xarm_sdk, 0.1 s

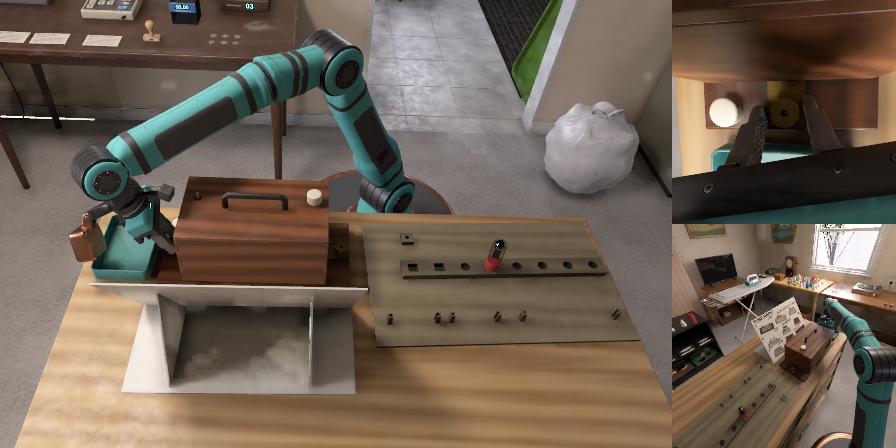R 496 -580 46, -4 44 -89, 100 9 0, 37. Camera 1329 -367 954, -68 11 -72, 11 99 5
arm.set_servo_cartesian([496.2, -579.5, 46.2, -179.8, -26.5, 94.9])
arm.set_gripper_position(285)

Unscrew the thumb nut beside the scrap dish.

arm.set_servo_cartesian([494.5, -578.7, 47.6, -180.0, -27.0, 54.5])
